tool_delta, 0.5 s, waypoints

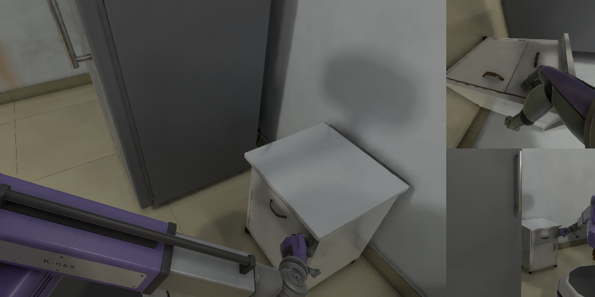R 232 765 400, 72 65 24, -32 0 95, 46, tips 15 0 122, 15 85 122, 6 36 86, -9 31 78, -18 32 70. Camera 798, 0 67 74, 100 0 0

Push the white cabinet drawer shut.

R496501505500500500501t499499500i499500500m500500500r500500499l500500501
